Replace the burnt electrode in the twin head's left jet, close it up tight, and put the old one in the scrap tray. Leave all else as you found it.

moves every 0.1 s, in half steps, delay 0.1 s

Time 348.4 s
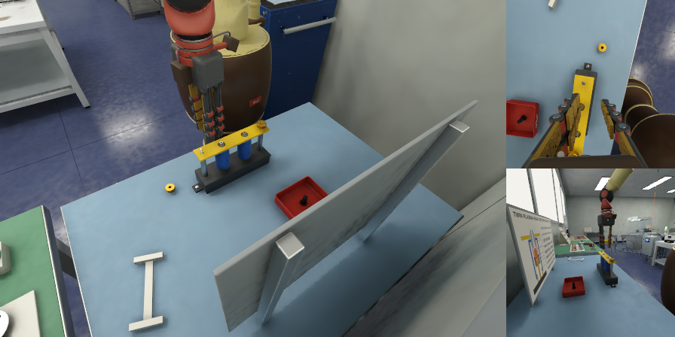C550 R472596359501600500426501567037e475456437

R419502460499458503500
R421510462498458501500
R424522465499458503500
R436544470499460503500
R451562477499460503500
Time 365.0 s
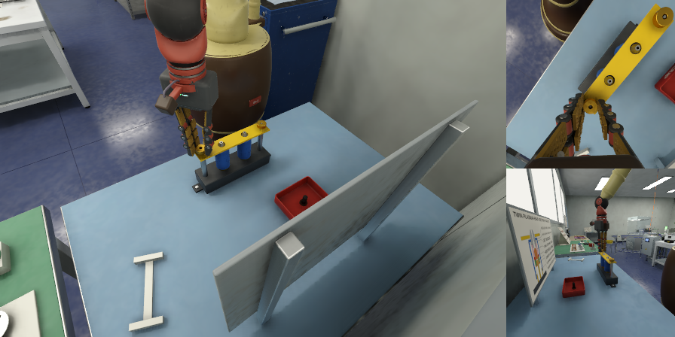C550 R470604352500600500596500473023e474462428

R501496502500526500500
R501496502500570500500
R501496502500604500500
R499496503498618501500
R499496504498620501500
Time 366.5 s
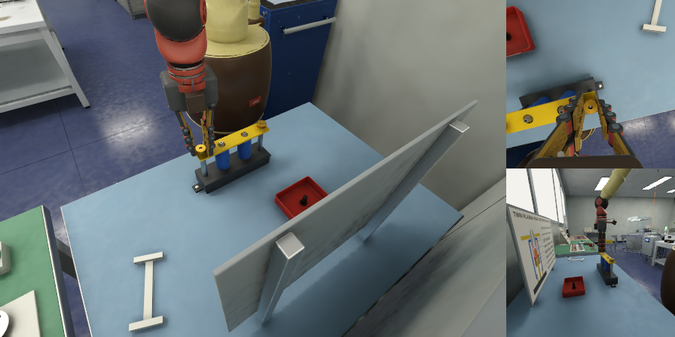C550 R470604352500600500404500472023e474462428

R501496504500622500500
R501496504500620500500
R501496504500620500500
R501496504500620500500
R501496504500620500500
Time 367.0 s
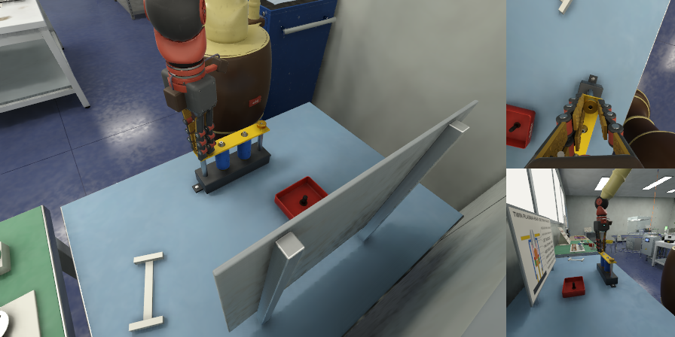C550 R470604352500600500428500569023e474462428

R501496504500620500500
R501496504500620500500
R501496504500620500500
R501496502500620500500
R501496502500620500500
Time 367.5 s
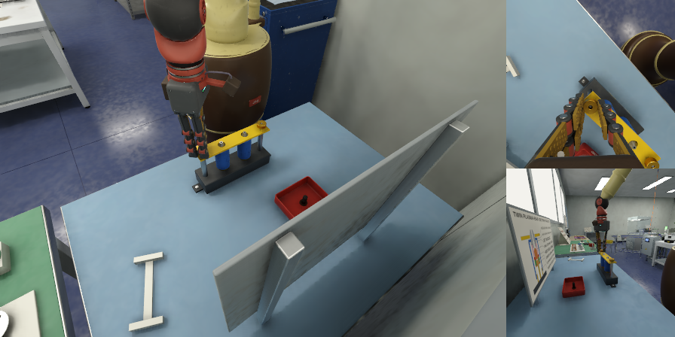C550 R470604352500600500513500599023e474462428

R501496502500620500500
R501496502500620500500
R501496502500620500500
R501496502500596500514
R501496502500552500509
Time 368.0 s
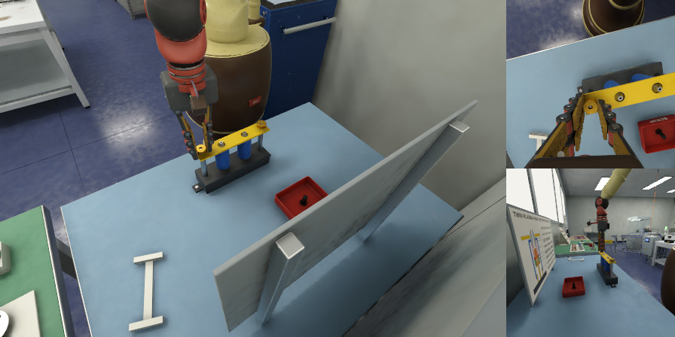C550 R470604352500600500595500530023e474462428

hold
hold
hold
hold
hold
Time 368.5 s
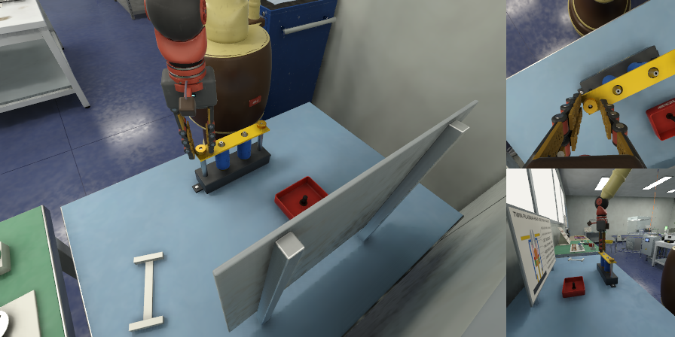C550 R470604352500600500599500517032e474462428

hold
R499496504500476500500
R499496504500432500500
R501496504500396500500
R501496502500380500500
R501496502500380500500
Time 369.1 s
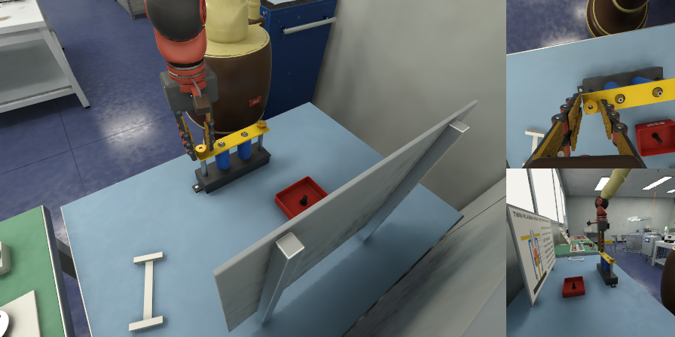C550 R470604352500600500584500554032e474462428

R499498503500380500500
R499498504500380500500
R499496504500380500500
R501496502500380500500
R501496502500380500500
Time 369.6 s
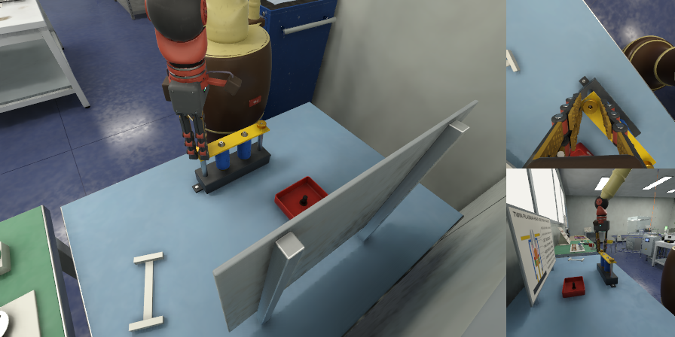C550 R470604352500600500496500600032e474462428

R501496502500380500500
R499496503500380500500
R499496504500380500500
R499498504500380500500
R501496504500380500500
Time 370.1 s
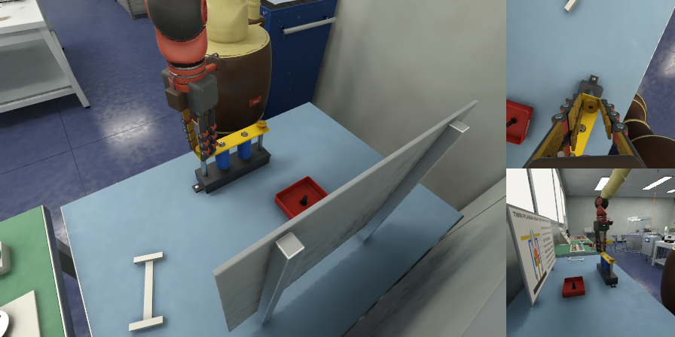C550 R470604352500600500412500547032e474462428

R501496502500380500500
R501496502500380500500
R501498502500380500500
R499498503500380500500
R499496503500380500500
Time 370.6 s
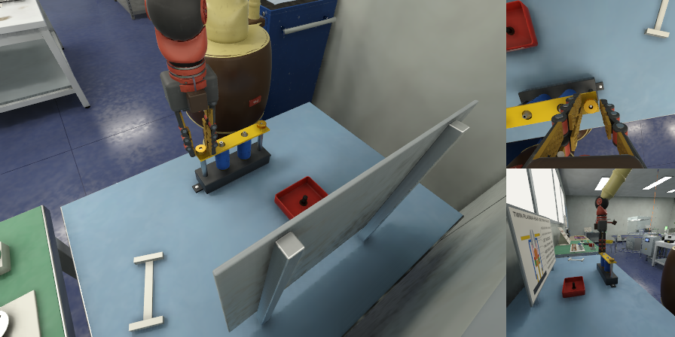C550 R470604352500600500415500447032e474462428

R501496504500380500500
R501496504500380500500
R501496504500380500500
R499496503500380500500
R501496502500380500500
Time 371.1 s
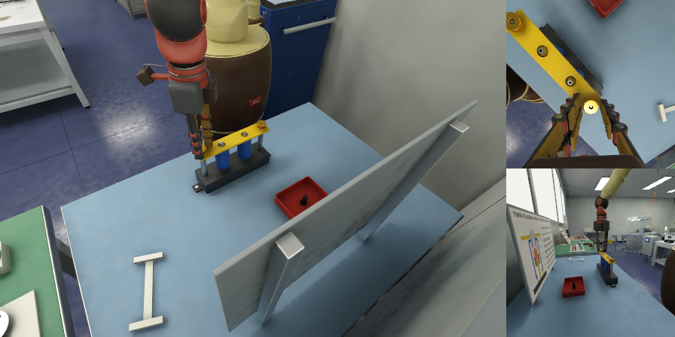C550 R470604352500600500503500400032e474462428

R501496502500380500500
R501496502500380500500
R499496503500380500500
R499498504499404498500
R501496504499448498500
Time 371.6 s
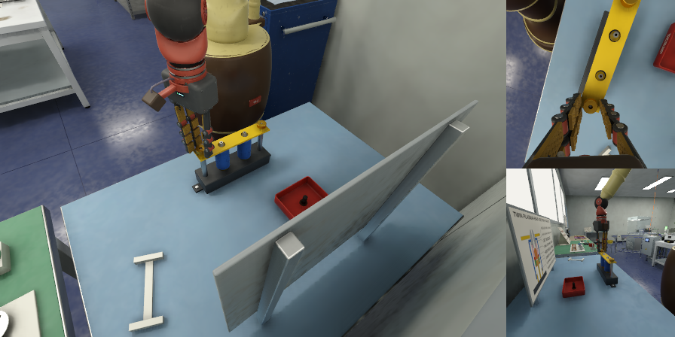C550 R470604352500600500588500452032e474462428

hold
R501496502
hold
R499498503498502501482
hold
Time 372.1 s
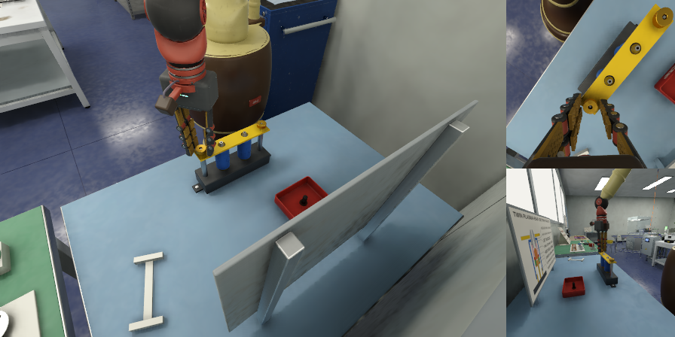C550 R470604352500600500596500473032e474462428

hold
hold
hold
hold
hold
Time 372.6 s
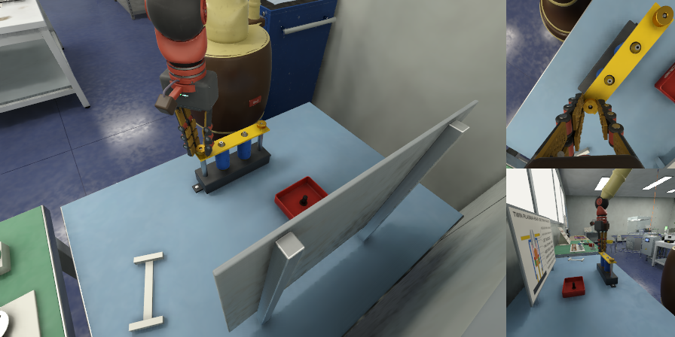C550 R470604352500600500596500473023e474462428

hold
R501496504500506500500
R499496504500546500500
R499496503500590500500
R499496504500616500500
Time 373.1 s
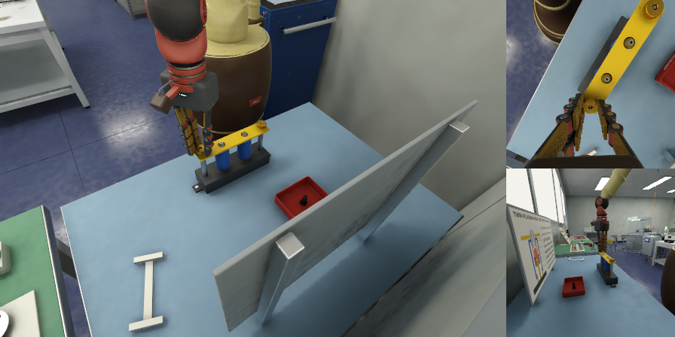C550 R470604352500600500593500463023e474462428

R499496504500620500500
R499496504500620500500
R499496504500620500500
R501496504500620500500
R501496504500620500500
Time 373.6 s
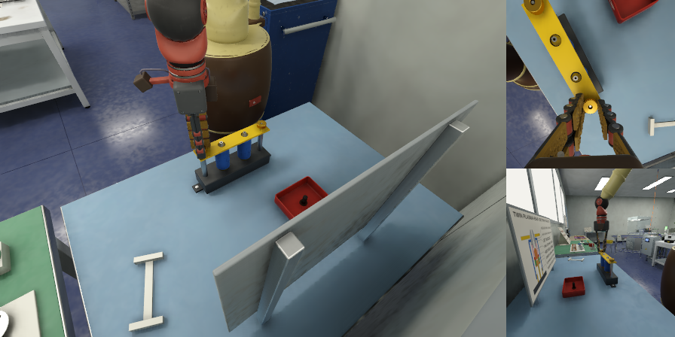C550 R470604352500600500506500400023e474462428

R501496504500620500500
R501496504500620500500
R501496504500620500500
R501496504500620500500
R501496504500620500500
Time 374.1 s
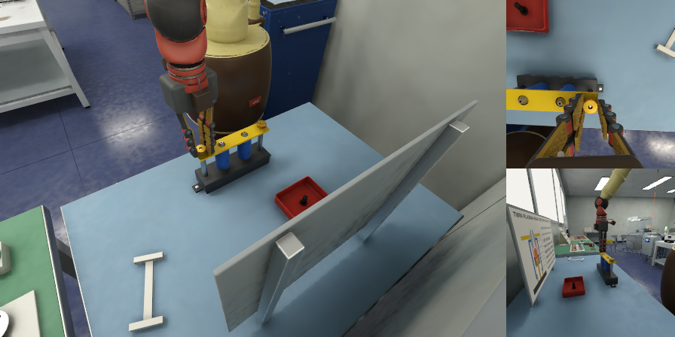C550 R470604352500600500417500444023e474462428

R501496504500620500500
R501496504500620500500
R501496504500620500500
R501496504500620500500
R501496504500620500500
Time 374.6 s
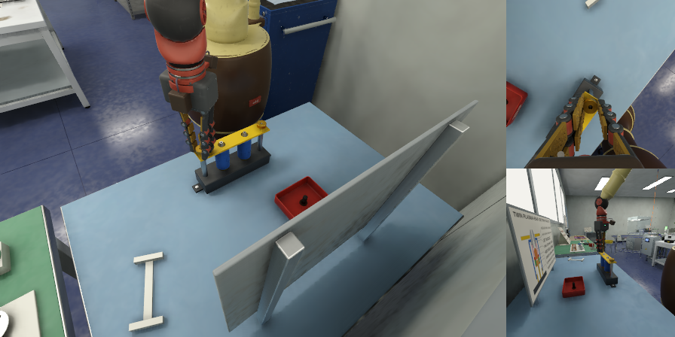C550 R470604352500600500410500543023e474462428

R501496502500620500500
R501496502500620500500
R501496502500620500500
R501496502500622500500
R501496502500622500500
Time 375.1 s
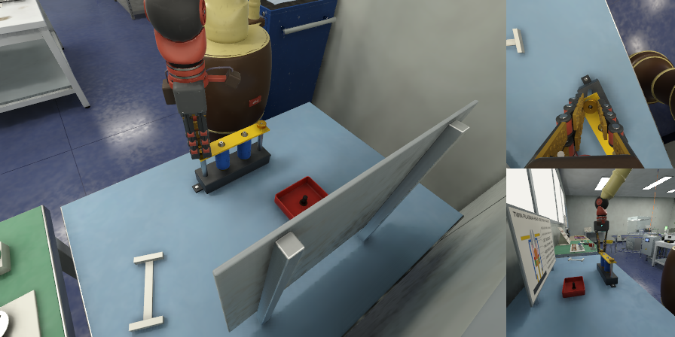C550 R470604352500600500492500600023e474462428

R501496502500620500500
R501496502501620502500
R501496502501620502500
R501496502500620500500
R501496502498612501514
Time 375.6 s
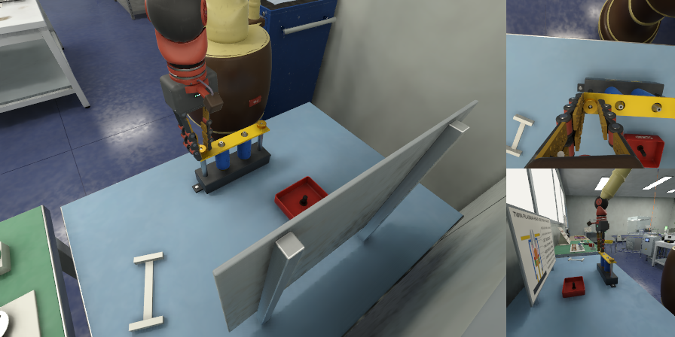C550 R470604352500600500582500557023e474462427

R499496503498574501509
hold
R499496503500506500500
R501498504
hold
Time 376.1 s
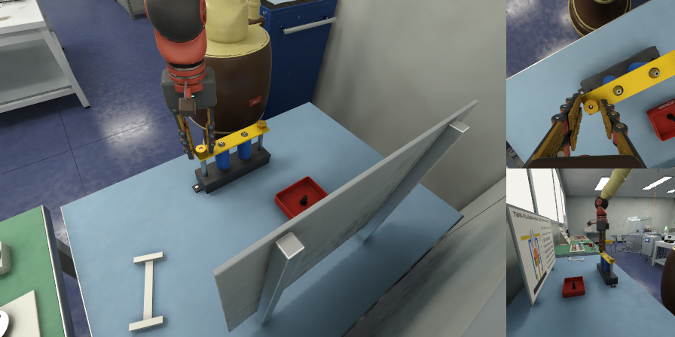C550 R470604352500600500599500516032e474462428

R501496504500492500500
R501496504500452500500
R499496503500410500500
R499496503500386500500
R499496503500382500500
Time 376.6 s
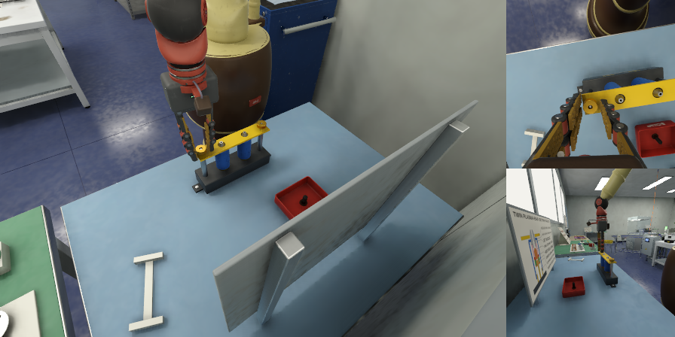C550 R470604352500600500584500554032e474462428

R501496504499380498500
R501498504499380498500
R501496502500380500500
R499496503500380500500
R501496502500380500500
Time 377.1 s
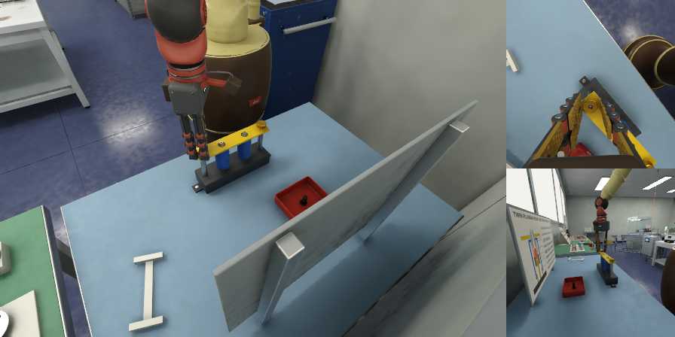C550 R470604352500600500507500600032e474462428

R499498504500380500500
R501496504500380500500
R499496503500380500500
R501496502500380500500
R499498503500380500500
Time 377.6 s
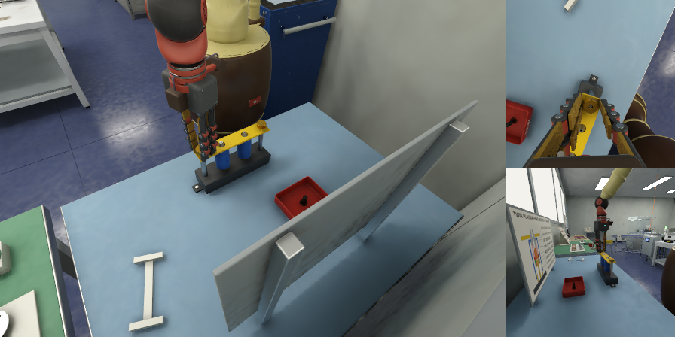C550 R470604352500600500412500547032e474462428

R501496504500380500500
R499496503500380500500
R501496502500380500500
R501496502500380500500
R501496504500380500500
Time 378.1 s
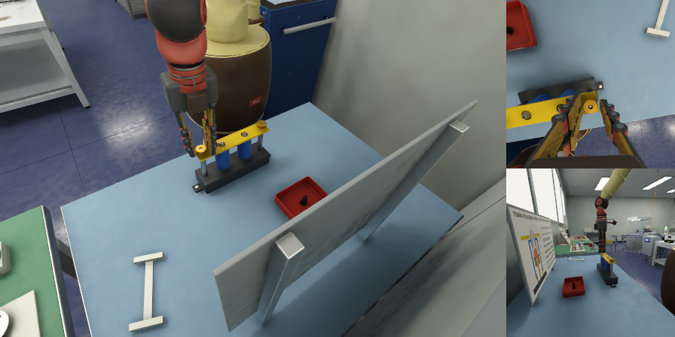C550 R470604352500600500415500447032e474462428

R499496504500380500500
R499498503500380500500
R501496502500380500500
R501496502500380500500
R501496502500380500500
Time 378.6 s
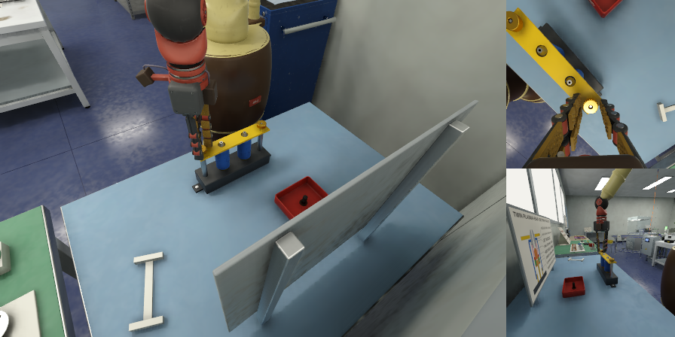C550 R470604352500600500503500400032e474462428

R499498504500380500500
R501496504500380500500
R501496504499380498500
R501496502499388498500
R499498503500426500500
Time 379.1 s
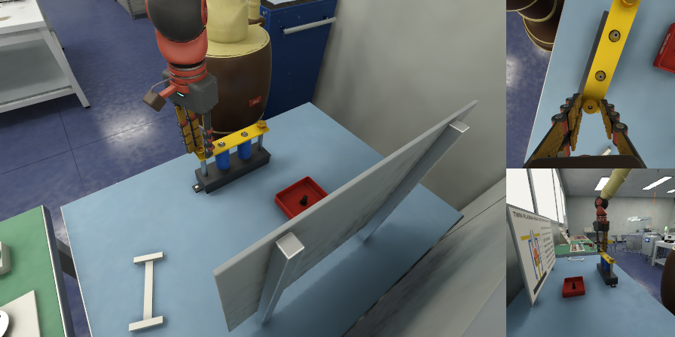C550 R470604352500600500588500452032e474462428

hold
R501496502500494500500
hold
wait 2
R499496504498500501482
Re501498489
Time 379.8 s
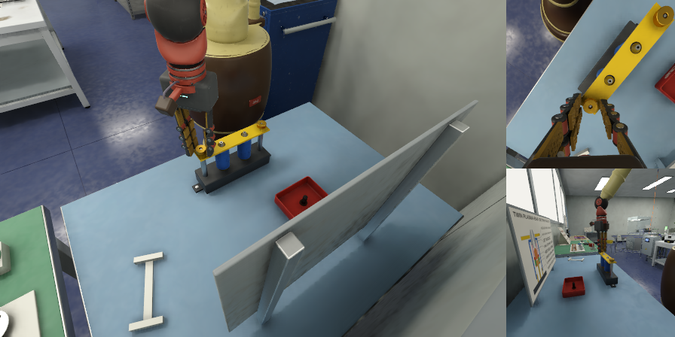C550 R470604352500600500596500473032e474462427

hold
hold
hold
hold
hold
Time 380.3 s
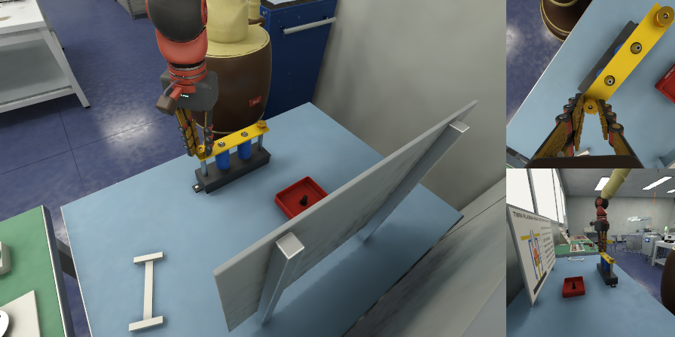C550 R470604352500600500596500473023e474462427

hold
R499496503500526500500
R499496503500570500500
R499496503500606500500
R499496503500618500500
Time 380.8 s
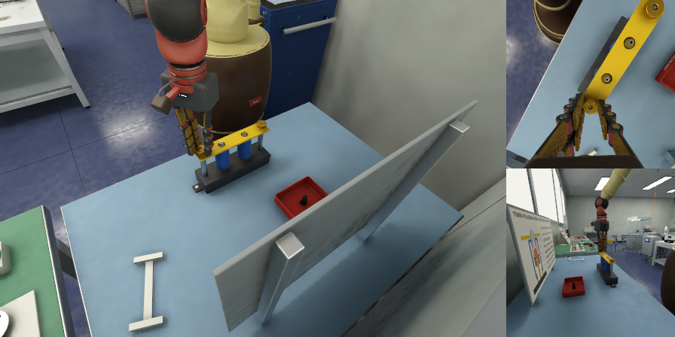C550 R470604352500600500593500463023e474462427

R499496503500620500500
R499496504500622500500
R499496504500622500500
R499496504500622500500
R499496504500622500500
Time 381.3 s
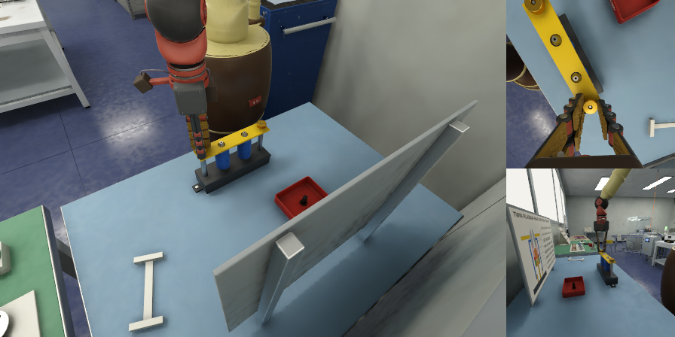C550 R470604352500600500507500400023e474462427

R499496504500622500500
R499496504500622500500
R499496504500622500500
R499496504500622500500
R501496504500620500500
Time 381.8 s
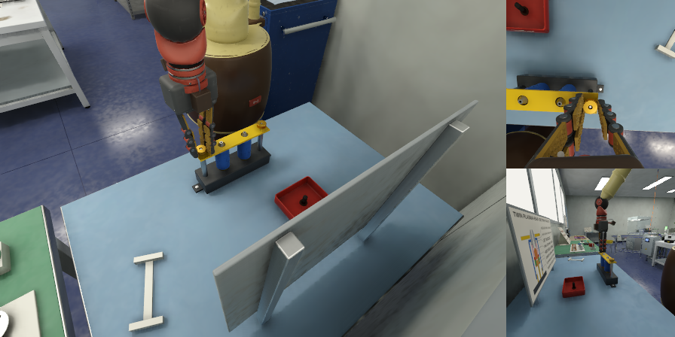C550 R470604352500600500417500444023e474462427

R501496504500620500500
R501496504500620500500
R501496504500620500500
R501496504500620500500
R501496504500620500500
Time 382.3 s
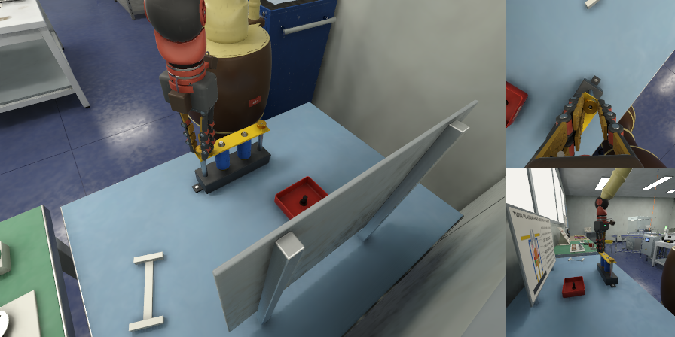C550 R470604352500600500410500544023e474462427

R501496504500620500500
R501496504500620500500
R501496504500620500500
R501496502500620500500
R501496502500620500500
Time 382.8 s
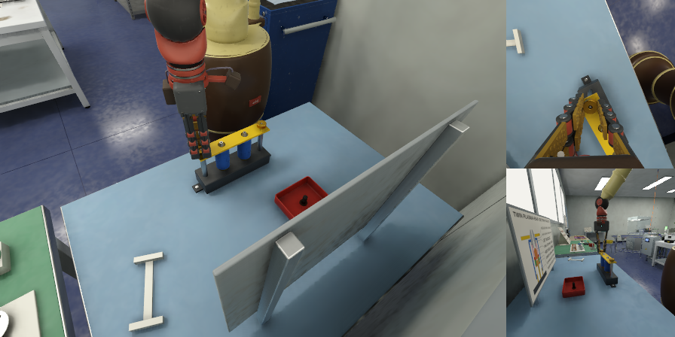C550 R470604352500600500482500598023e474462428

R501496502500622500500
R501496502500622500500
R501496502500620500500
R501496502500620500500
R501496502500596500514
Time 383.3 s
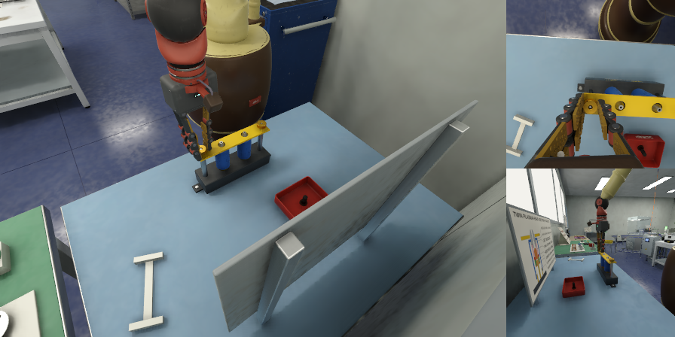C550 R470604352500600500582500557023e474462427

R501496502500552500509
hold
hold
hold
hold
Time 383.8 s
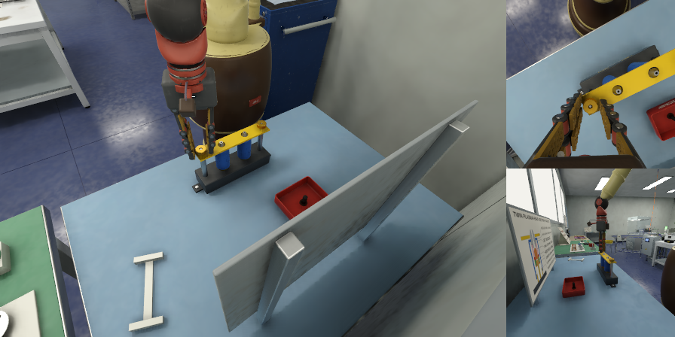C550 R470604352500600500599500516034e474462427

R499496504500474500500
R499496504500430500500
R499496503500396500500
R501498502500382500500
R501498502500380500500
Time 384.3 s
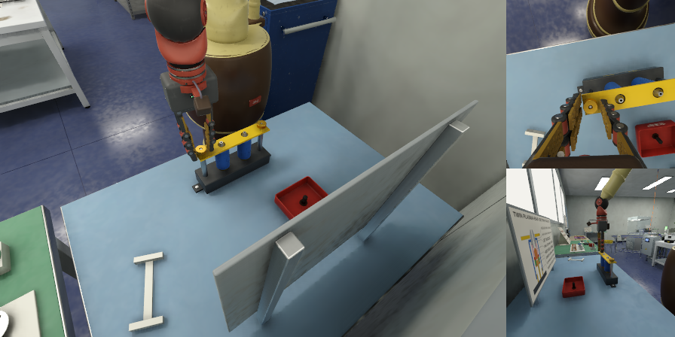C550 R470604352500600500584500554032e474462427

R501496504500380500500
R499496504500380500500
R499496504500380500500
R499498503500380500500
R501496502500380500500
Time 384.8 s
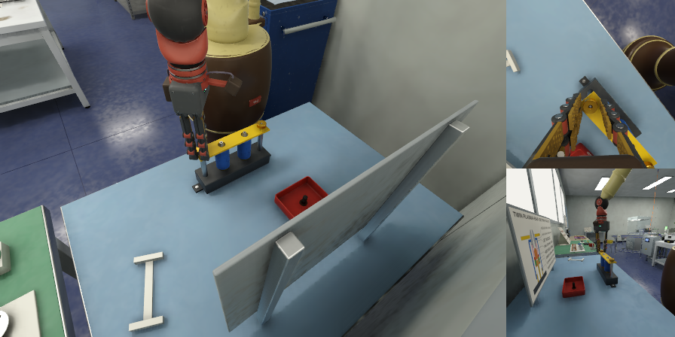C550 R470604352500600500496500600032e474462427

R501496502502380499500
R501496504502380499500
R499498503500380500500
R499496503499380498500
R499496503500380500500
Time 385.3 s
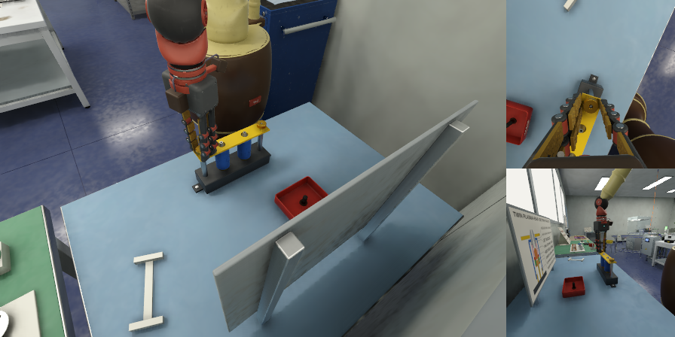C550 R470604352500600500417500556032e474462427

R501496504500380500500
R501498504500380500500
R501496502500380500500
R499496503500380500500
R501496502500380500500
